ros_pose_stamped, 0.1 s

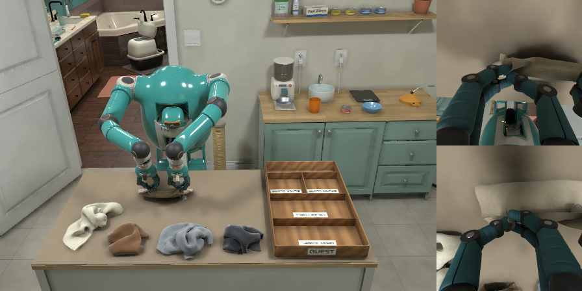R 548 -69 874, -27 0 -96, -2 100 0, 0, tips 0 -4 142, 12 6 144, -12 7 145. L 547 64 873, -31 -1 -95, 4 -100 0, 0, tips 0 4 142, 12 -6 145, -12 -2 143. Base. Camera 1991 280 1878, -87 -3 -48, -1 100 -3
right_pose: {position: {x: 0.5484, y: -0.0691, z: 0.8743}, orientation: {x: 0.009, y: -0.991, z: 0.000, w: 0.135}}
right_gripper: {position: 0.0000}
right_thumb: {thumb_x: 0.0000, thumb_y: -0.0044, thumb_z: 0.1419}
right_index: {index_x: 0.0115, index_y: 0.0056, index_z: 0.1442}
right_middle: {middle_x: -0.0115, middle_y: 0.0072, middle_z: 0.1449}
left_pose: {position: {x: 0.5468, y: 0.0636, z: 0.8727}, orientation: {x: 0.987, y: 0.019, z: -0.157, w: 0.002}}
left_gripper: {position: 0.0000}
left_thumb: {thumb_x: 0.0000, thumb_y: 0.0037, thumb_z: 0.1423}
left_index: {index_x: 0.0115, index_y: -0.0055, index_z: 0.1449}
left_middle: {middle_x: -0.0115, middle_y: -0.0017, middle_z: 0.1429}
base: {forward: 0.0000, left: 0.0000, turn_left: 0.000}

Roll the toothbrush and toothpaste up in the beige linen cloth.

right_pose: {position: {x: 0.5593, y: -0.0700, z: 0.8552}, orientation: {x: 0.009, y: -0.991, z: 0.001, w: 0.137}}
right_thumb: {thumb_x: 0.0000, thumb_y: 0.0103, thumb_z: 0.1335}
right_index: {index_x: 0.0115, index_y: -0.0065, index_z: 0.1381}
right_middle: {middle_x: -0.0115, middle_y: -0.0075, middle_z: 0.1380}
left_pose: {position: {x: 0.5573, y: 0.0634, z: 0.8537}, orientation: {x: 0.986, y: 0.020, z: -0.168, w: -0.001}}
left_thumb: {thumb_x: 0.0000, thumb_y: -0.0122, thumb_z: 0.1330}
left_index: {index_x: 0.0115, index_y: 0.0091, index_z: 0.1377}
left_middle: {middle_x: -0.0115, middle_y: 0.0077, middle_z: 0.1379}
base: {forward: 0.0001, left: -0.0001, turn_left: 0.000}
